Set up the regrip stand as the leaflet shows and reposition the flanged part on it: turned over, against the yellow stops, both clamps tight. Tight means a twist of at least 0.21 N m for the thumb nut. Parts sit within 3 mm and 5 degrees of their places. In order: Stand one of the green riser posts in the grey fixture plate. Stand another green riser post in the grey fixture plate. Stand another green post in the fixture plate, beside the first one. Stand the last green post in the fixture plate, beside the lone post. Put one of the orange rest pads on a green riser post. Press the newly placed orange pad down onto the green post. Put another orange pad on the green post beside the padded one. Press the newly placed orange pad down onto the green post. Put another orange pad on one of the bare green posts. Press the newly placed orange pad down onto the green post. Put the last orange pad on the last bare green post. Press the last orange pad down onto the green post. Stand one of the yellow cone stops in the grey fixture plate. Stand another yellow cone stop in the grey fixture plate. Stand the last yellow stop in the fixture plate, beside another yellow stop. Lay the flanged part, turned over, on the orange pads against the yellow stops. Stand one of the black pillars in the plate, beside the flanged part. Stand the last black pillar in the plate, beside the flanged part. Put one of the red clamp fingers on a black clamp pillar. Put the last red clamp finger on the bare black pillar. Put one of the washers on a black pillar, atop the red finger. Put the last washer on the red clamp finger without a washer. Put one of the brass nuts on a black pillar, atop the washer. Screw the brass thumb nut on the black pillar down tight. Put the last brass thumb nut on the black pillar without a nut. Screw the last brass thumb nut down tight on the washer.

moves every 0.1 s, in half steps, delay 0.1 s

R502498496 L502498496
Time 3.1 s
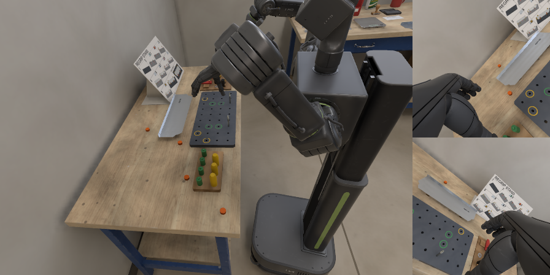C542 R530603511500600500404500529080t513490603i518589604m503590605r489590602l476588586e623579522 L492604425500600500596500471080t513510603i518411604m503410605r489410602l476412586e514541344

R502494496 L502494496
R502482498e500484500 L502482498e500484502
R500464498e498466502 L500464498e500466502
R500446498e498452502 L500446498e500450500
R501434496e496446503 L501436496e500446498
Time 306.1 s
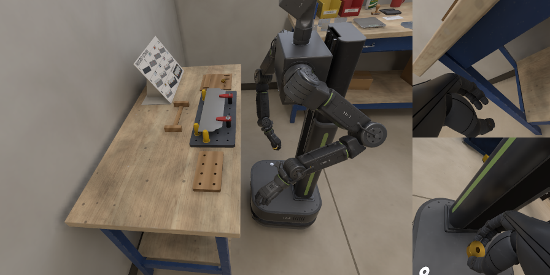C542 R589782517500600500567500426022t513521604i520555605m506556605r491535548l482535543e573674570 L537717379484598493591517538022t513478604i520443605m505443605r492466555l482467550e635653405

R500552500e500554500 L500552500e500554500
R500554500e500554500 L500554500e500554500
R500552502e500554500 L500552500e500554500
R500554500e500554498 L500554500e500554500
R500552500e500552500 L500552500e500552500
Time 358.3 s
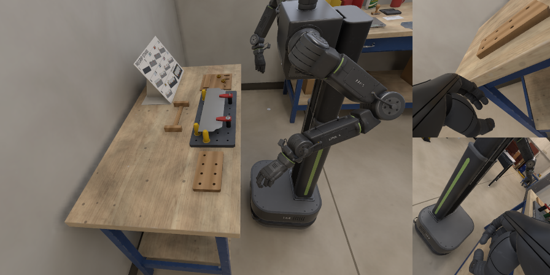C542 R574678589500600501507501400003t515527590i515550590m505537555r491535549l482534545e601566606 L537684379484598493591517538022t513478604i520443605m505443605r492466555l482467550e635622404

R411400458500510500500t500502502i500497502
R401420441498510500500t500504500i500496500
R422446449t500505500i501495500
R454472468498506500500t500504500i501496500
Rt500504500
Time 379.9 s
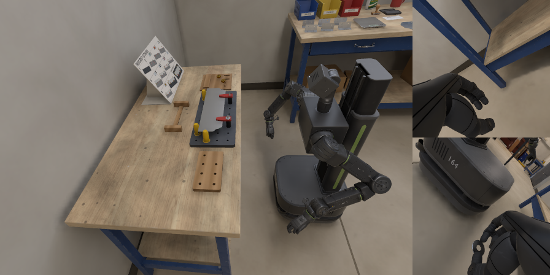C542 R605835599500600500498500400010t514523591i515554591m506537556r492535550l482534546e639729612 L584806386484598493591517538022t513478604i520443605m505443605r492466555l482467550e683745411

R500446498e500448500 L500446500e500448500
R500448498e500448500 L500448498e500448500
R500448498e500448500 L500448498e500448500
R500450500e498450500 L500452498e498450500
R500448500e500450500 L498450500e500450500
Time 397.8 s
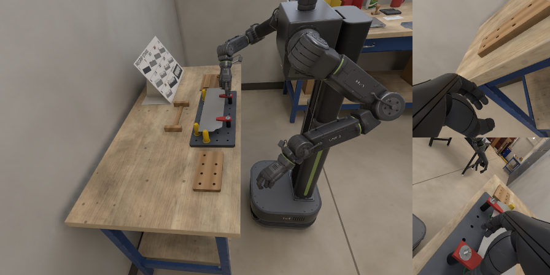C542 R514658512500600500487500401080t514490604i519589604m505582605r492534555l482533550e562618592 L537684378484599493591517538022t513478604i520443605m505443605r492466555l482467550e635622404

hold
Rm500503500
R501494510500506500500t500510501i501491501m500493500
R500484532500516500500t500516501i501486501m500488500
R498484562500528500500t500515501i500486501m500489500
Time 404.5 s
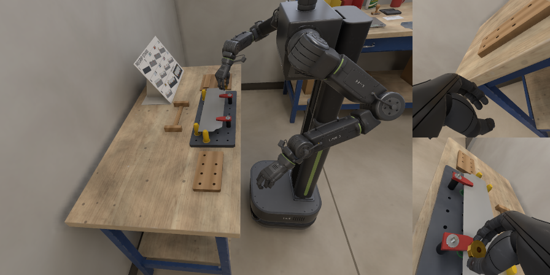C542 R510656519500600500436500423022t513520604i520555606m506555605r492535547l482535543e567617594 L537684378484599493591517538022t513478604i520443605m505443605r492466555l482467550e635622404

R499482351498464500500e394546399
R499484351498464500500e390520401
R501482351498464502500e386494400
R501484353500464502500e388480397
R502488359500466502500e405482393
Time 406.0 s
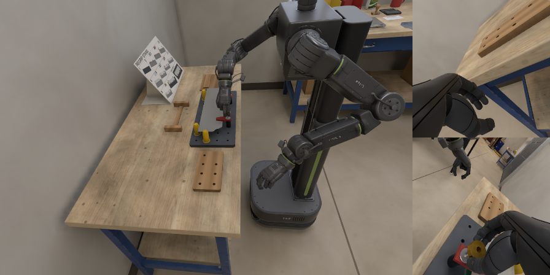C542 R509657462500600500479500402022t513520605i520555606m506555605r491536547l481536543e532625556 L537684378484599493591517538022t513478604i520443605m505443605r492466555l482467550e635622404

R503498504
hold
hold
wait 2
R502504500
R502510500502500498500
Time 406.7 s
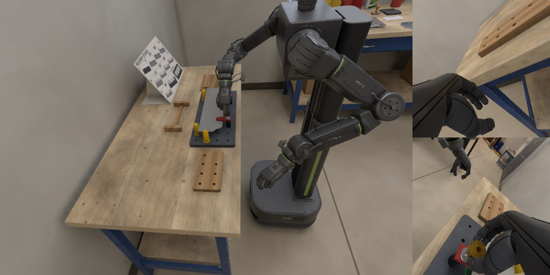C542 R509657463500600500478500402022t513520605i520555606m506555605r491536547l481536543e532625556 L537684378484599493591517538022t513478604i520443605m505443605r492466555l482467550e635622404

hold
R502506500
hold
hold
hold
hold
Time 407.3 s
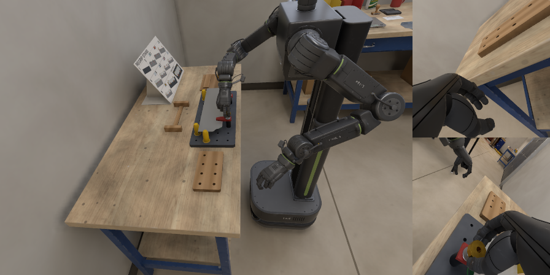C542 R509658463501600501478501402022t513520605i520555606m506555605r491536547l481536543e532626556 L537684378484599493591517538022t513478604i520443605m505443605r492466555l482467550e635622404

R502500500
R502502500
R504506501
R504512501
R502516502
R502512502
hold
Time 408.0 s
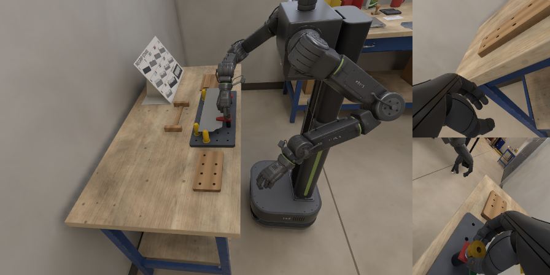C542 R509661463501600501478501402022t513520605i520555606m506555605r491536547l481536543e533626556 L537684378484599493591517538022t513478604i520443605m505443605r492466555l482467550e635622404

hold
Rt501511498i499494499m499496499
Rt500504500i500498500m500498500
Rt500499500i500501500m500501500
Rt500499500i500501500
Rt500498500i500502500m500502500
Rt500498500i500502500m500502500
Rt500495500i500507500m500507500r500499501l500499501
Rt500492499i500511499m500511499r500500503l501498504
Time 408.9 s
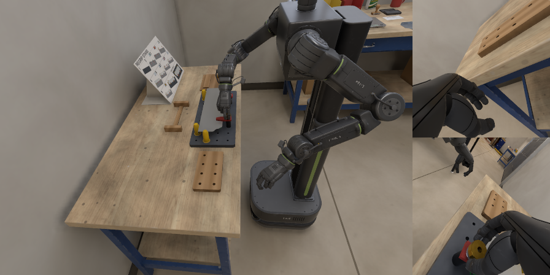C542 R509661463501600501478501402027t513517605i520557606m505557606r491536547l481536543e533627556 L537684378484599493591517538022t513478604i520443605m505443605r492466555l482467550e635622404

Rt500495499r500499503l500499503
Rt500497500m500505500r500498504l501499504
Rm500501500r500498503l500499503
Rr500499503l501499503
Rt500501500
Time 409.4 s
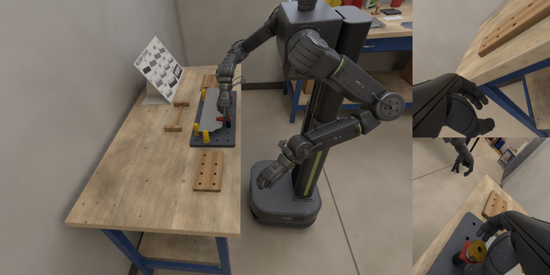C542 R509661463501600501478501402045t512510604i520568605m505568605r491534552l482533548e533627556 L537684378484599493591517538022t513478604i520443605m505443605r492466555l482467550e635622404

Rr500500502
Rl500500501
Rr500500502
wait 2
R499498494500500502500
R500496484498500502500
R512496473
R523498465
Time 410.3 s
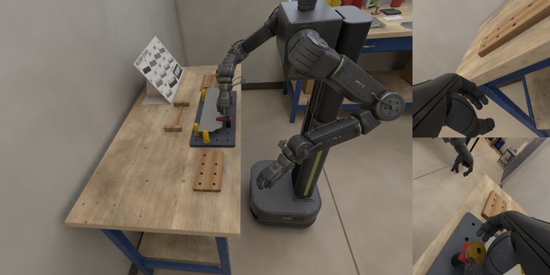C542 R509661462500600501478501402044t513511605i520568605m505568605r491533556l482533550e533627555 L537684378484599493591517538022t513478604i520443605m505443605r492466555l482467550e635622404

R522500456
R509500449
R484500454t502507500
R462500465t500509500
R450500494t497509499
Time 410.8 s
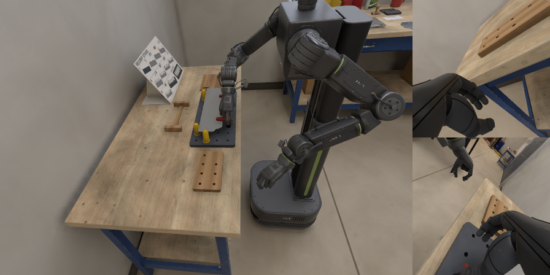C542 R512661454500600500478500402050t515505605i520568605m505568605r491533556l482533550e531628548 L537684378484598493591517538022t513478604i520443605m505443605r492466555l482467550e635622404

R449500520t494506499
R468500544t493502500
R493500556t494498500
R522500551t496495501
R542500534t499494501
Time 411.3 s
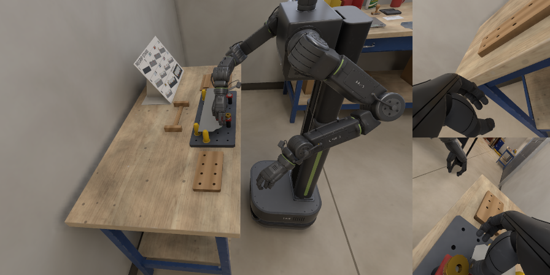C542 R504661456500600500478500402037t511518604i520568605m505568605r491533556l482533550e530626549 L537684378484599493591517538022t513478604i520443605m505443605r492466555l482467550e635622404

R552500507t502493501
R549500482t505495500
R533500460t508498500
R513500447t509502501
R484500452t507507501
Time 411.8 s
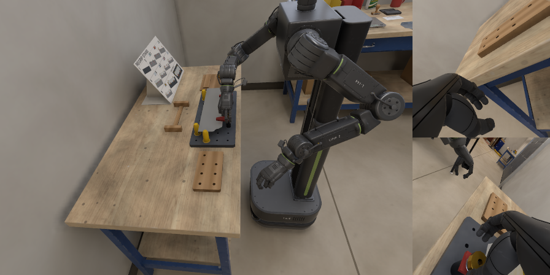C542 R511661458500600500478500402051t508504604i520568605m505568605r491533556l482533550e533628552 L537684378484599493591517538022t513478604i520443605m505443605r492466555l482467550e635622404

R462498465t503509500
R451498492t499510500
R451500520t495508500
R468500542
R491502555t492499500
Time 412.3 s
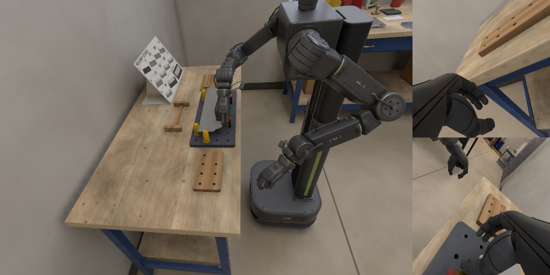C542 R506661452501600500478500402039t520516604i520568605m505568605r491533556l482533550e530627546 L537684377484599493591517538022t513478604i520443605m505443605r492466555l482467550e635622404

R520502551t493493500
R541502538t495488501
R553502511t500487501
R552500485t505489501
R535500460t508494500
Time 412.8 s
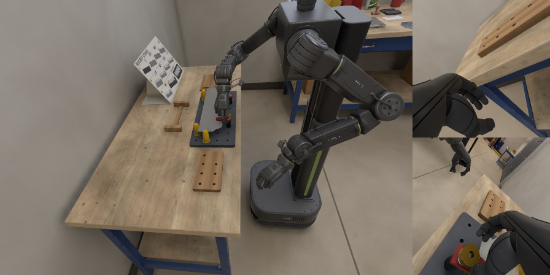C542 R508661460500600500478500402043t505512604i520568605m505568605r491533556l482533550e533628553 L537684378485599493591517538022t513478604i520443605m505443605r492466555l482467550e635622404

R513498447t508500501
R482500451t506505500
R462498467t502507500
R450500496t499510500
R451500522t495509500
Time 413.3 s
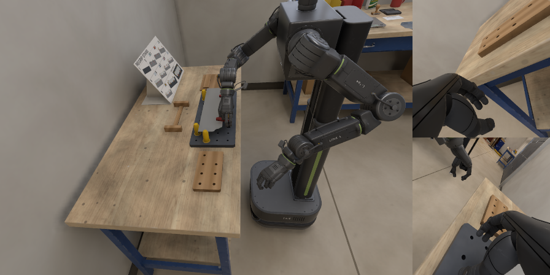C542 R511661452500600500478500402052t518503604i520568605m505568605r491533556l482533550e531629546 L537684378484598493591517538022t513478604i520443605m505443605r492466555l482467550e635622404

R468502544
R491502555t492499501
R519502553t491493501
R539502541t494488501
R540502533t499486501
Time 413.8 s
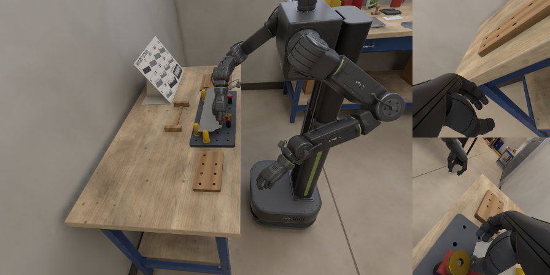C542 R504661456500600500478500402032t512523603i520568605m505568605r491533556l482533550e531627551 L537684377484599493591517538022t513478604i520443605m505443605r492466555l482467550e635622404

R531500526t503489501
R518500518t505493501
Rt504500500
Rt503503500
Rt502504500
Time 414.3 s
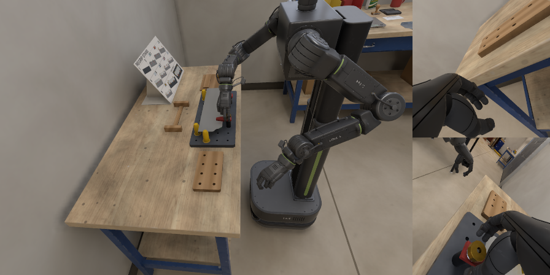C542 R509662462500600500478500402049t510507605i520568605m505568605r491533556l482533550e534628556 L537684378484599493591517538022t513478604i520443605m505443605r492466555l482467550e635622404

hold
hold
R499498494t500501500
R500498484
R512498473e491498479
R523498465
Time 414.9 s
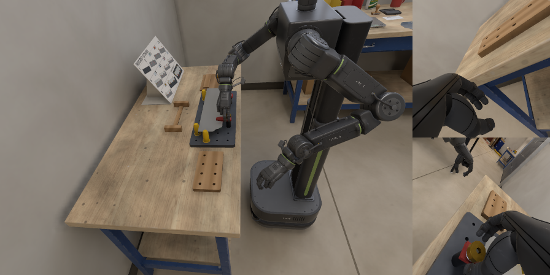C542 R509662462500600500478500402044t513511605i520568605m505568605r491533556l482533550e534628555 L537684378484599493591517538022t513478604i520443605m505443605r492466555l482467550e635622404

R520498456
R506498450
R484498454t500506500
R462498467t499508499
R450500494t496509499
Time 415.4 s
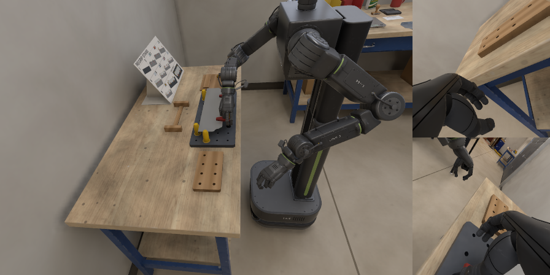C542 R511661453500600500478500402050t516505605i520568605m505568605r491533556l482533550e532628548 L537684378484598493591517538022t513478604i520443605m505443605r492466555l482467550e635622404

R449500520t493507499
R468500544t492502500
R491500555t493498500
R522500549t497496500
R542500532t500494501
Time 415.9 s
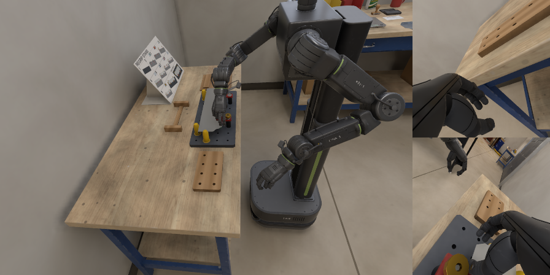C542 R504661455500600500478500402038t511517604i520568605m505568605r491533556l482533550e530626549 L537684377484599493591517538022t513478604i520443605m505443605r492466555l482467550e635622404

R552500507t502495501
R549500482t506495501
R533500462t508498501
R513498447t509502501
R484498452t506506500
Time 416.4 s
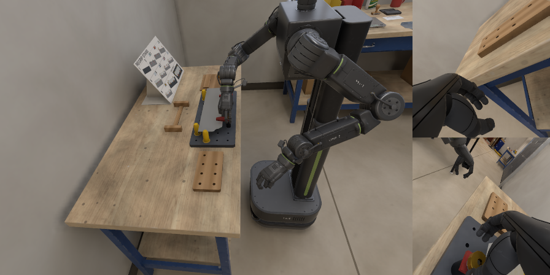C542 R511662459500600500478500402049t508506604i520568605m505568605r491533556l482533550e533629552 L537684378484599493591517538022t513478604i520443605m505443605r492466555l482467550e635622404

R462498465t503509500
R450498494t499510500
R451500520t495507500
R468500542t494503500
R491502555t492498500
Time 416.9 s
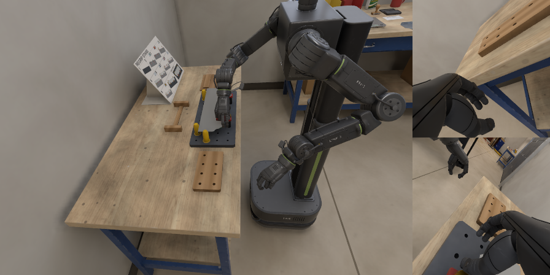C542 R506661452501600500478500402039t520516604i520568605m505568605r491533556l482533550e530627546 L537684377484599493591517538022t513478604i520443605m505443605r492466555l482467550e635622404

R520502551t492493500
R541502538t495489501
R553500509t499487501
R552500485t503489501
R535500460t506494501
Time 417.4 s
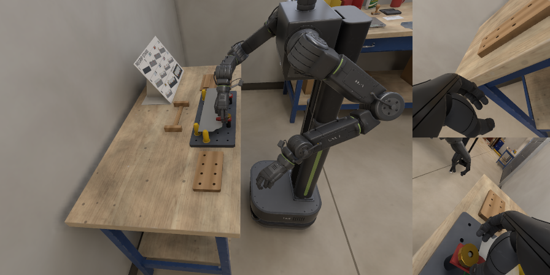C542 R508662460500600500478500402043t505512604i520568605m505568605r491533556l482533550e533628553 L537684378484599493591517538022t513478604i520443605m505443605r492466555l482467550e635622404

R513498449t508500501
R484500454t506505500
R462498467t504510500
R445498489t499513500
R438500514t495512500
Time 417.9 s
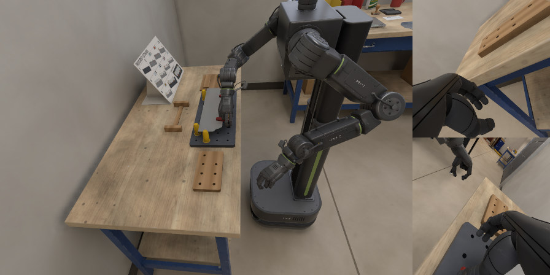C542 R510662452500600500478500402053t520502604i520568605m505568605r491533556l482533550e531629546 L538684378484598493591517538022t513478604i520443605m505443605r492466555l482467550e635622404

R452498542t490515501
R476498563t483516501
R508498566t475512502
R531500556t470505502
R529502540t468495503
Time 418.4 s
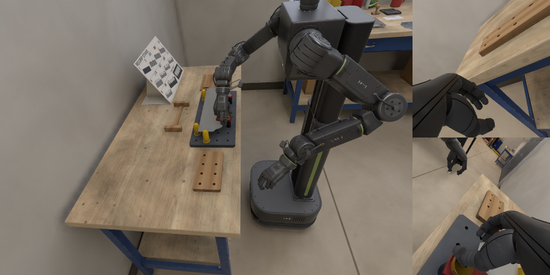C542 R506661458500600500477500403033t539523600i520568605m505568605r491533556l482533550e532628551 L538684377484598493591517538022t513478604i520443605m505443605r492466555l482467550e635622404

R517504526t470491502
Rt476494498
R504500501t493495499
Rt506495501
Rt511496502
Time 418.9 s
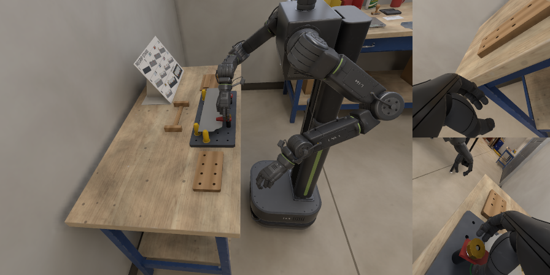C542 R509662463500600500478500402040t502516603i520568605m505568605r491533556l482533550e534628556 L537684378485599493591517538022t513478604i520443605m505443605r492466555l482467550e635622404

hold
hold
R499500492
R500500482
R512500471
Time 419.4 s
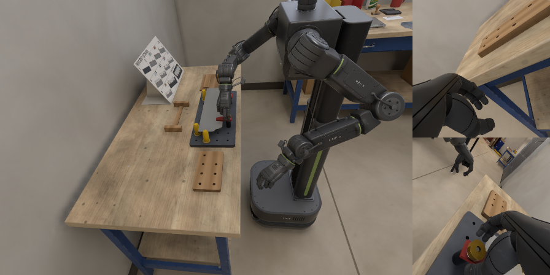C542 R509662463500600500478500402044t512511604i520568605m505568605r491533556l482533550e534628556 L537684378484599493591517538022t513478604i520443605m505443605r492466555l482467550e635622404

R525498465
R522498458
R508498453t502504500
R486500456t502508500
R464500467t501511500
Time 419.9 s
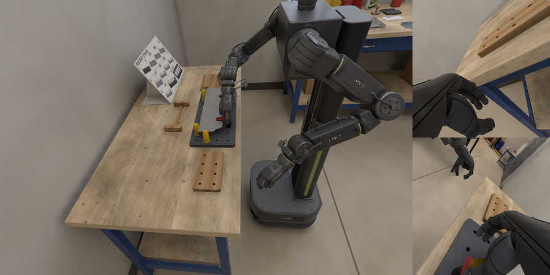C542 R512662456500600500478500402052t513503604i520568605m505568605r491533556l482533550e533630549 L537684378484599493591517538022t513478604i520443605m505443605r492466555l482467550e635622404

R453498490t498514500
R451498518t493511499
R469500540t492505499
R491502553t492498500e506492547
R520500547t495495501
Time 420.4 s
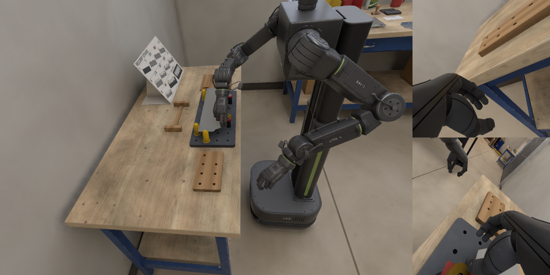C542 R504662454500600500478500402035t514520603i520568605m505568605r491533556l482533550e531628547 L537685377484599493591517538022t513478604i520443605m505443605r492466555l482467550e635622404

R538500537t497491501
R538500531t501487502
R530502530t504482503
R523502527t507478503
Rt510474503
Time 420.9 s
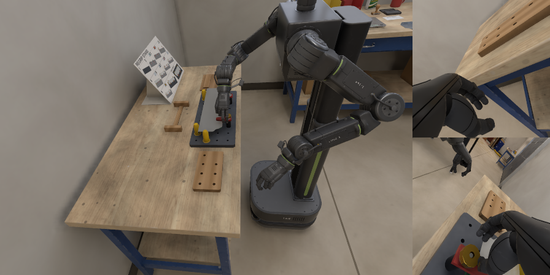C542 R507662460500600500479500402027t501528601i520568605m505568605r491533556l482533550e533628554 L537685377485599493591517538022t513478604i520443605m505443605r492466555l482467550e635622404

Rt512487501
Rt505501500
Rt502506500
hold
hold
